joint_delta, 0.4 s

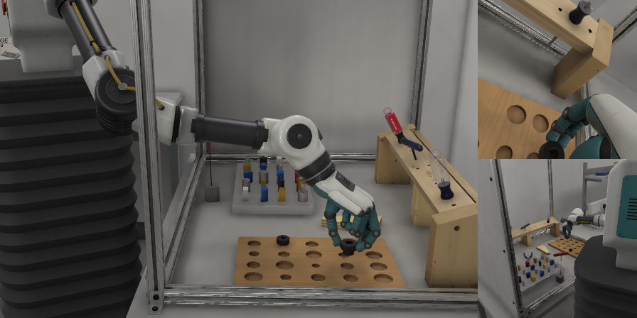R joints 7 43 67 25 -47 32, 427 -625 848, 0 0 -100, 77 -63 0, 25, tips 15 25 124, 24 65 126, 7 66 125, -10 42 56, -22 42 51. Torso joints 439. Base. Camera -103 -1399 1315, 35 88 -32, 93 -38 -1

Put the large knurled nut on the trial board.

R491512522508486510485t501512498i499493498m500494498r499500501l501499501 B500500500
